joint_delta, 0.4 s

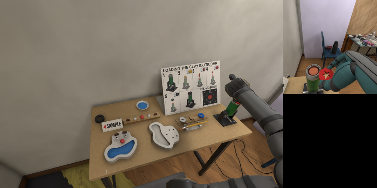R joints 115 51 92 98 -99 71 126, 338 -469 197, 49 -30 -82, -53 -85 0, 20, tips 12 16 104, 13 60 105, 5 38 53. Torso joints 456. Base. Camera 20 135 638, 74 -20 -64, -27 -96 0

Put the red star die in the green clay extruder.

R391536421385474482475485t501512498i501489497m500500500 B500500500
